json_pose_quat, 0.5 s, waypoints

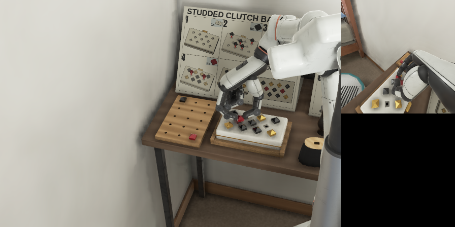R 533 20 68, -31 10 -94, 35 93 -2, 5, tips 24 47 155, 26 82 157, 9 64 89, -14 61 80, -32 60 72. Camera -431 504 1026, 73 -21 -65, -34 -94 -9
{"arm": {"position": [0.533, 0.020, 0.068], "rotation": [0.165, -0.179, -0.970, -0.020], "gripper": 0.005, "thumb": [0.024, 0.047, 0.155], "index": [0.026, 0.082, 0.157], "middle": [0.009, 0.064, 0.089], "ring": [-0.014, 0.061, 0.080], "little": [-0.032, 0.060, 0.072]}}

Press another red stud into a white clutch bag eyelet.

{"arm": {"position": [0.501, -0.051, 0.057], "rotation": [0.177, -0.024, -0.984, 0.015], "gripper": 0.000, "thumb": [0.025, 0.054, 0.152], "index": [0.027, 0.077, 0.154], "middle": [0.009, 0.063, 0.090], "ring": [-0.015, 0.061, 0.080], "little": [-0.031, 0.059, 0.073]}}
